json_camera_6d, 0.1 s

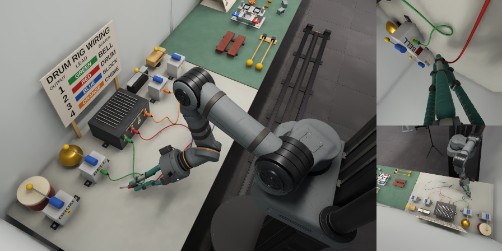R -185 207 947, -84 43 33, 50 40 77, 17. Base. Camera 980, 7 -57 -82
{"arm": {"position": [-0.185, 0.207, 0.947], "rotation": [-0.203, -0.807, 0.554, 0.503, 0.399, 0.766], "gripper": 0.017}, "base": [0.000, 0.000, 0.000]}

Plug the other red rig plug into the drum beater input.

{"arm": {"position": [-0.215, 0.238, 0.923], "rotation": [-0.039, -0.823, 0.566, 0.499, 0.475, 0.725], "gripper": 0.000}, "base": [0.000, 0.000, 0.000]}
